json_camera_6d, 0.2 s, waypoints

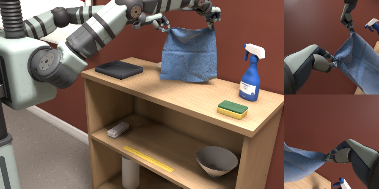R 298 -292 1207, 25 72 65, 67 -61 42, 0, tips 12 32 106, 14 43 105, 5 37 54, -8 35 48. L 118 -304 1324, 69 64 35, -71 69 13, 0, tips 14 -32 103, 14 -45 104, 6 -37 53, -8 -36 47. Camera 1361, 1 -92 -39
{"right": {"position": [0.298, -0.292, 1.207], "rotation": [-0.700, -0.328, 0.635, 0.668, -0.615, 0.419], "gripper": 0.000, "thumb": [0.012, 0.032, 0.106], "index": [0.014, 0.043, 0.105], "middle": [0.005, 0.037, 0.054], "ring": [-0.008, 0.035, 0.048]}, "left": {"position": [0.118, -0.304, 1.324], "rotation": [0.158, 0.335, -0.929, -0.708, 0.694, 0.130], "gripper": 0.000, "thumb": [0.014, -0.032, 0.103], "index": [0.014, -0.045, 0.104], "middle": [0.006, -0.037, 0.053], "ring": [-0.008, -0.036, 0.047]}}

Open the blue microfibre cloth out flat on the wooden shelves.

{"right": {"position": [0.311, -0.304, 1.212], "rotation": [-0.696, -0.312, 0.646, 0.645, -0.669, 0.371], "gripper": 0.000, "thumb": [0.013, 0.046, 0.102], "index": [0.016, 0.033, 0.101], "middle": [0.006, 0.037, 0.055], "ring": [-0.008, 0.035, 0.048]}, "left": {"position": [0.134, -0.336, 1.338], "rotation": [0.134, 0.369, -0.920, -0.617, 0.758, 0.214], "gripper": 0.000, "thumb": [0.014, -0.038, 0.101], "index": [0.015, -0.039, 0.101], "middle": [0.006, -0.037, 0.052], "ring": [-0.008, -0.036, 0.048]}}
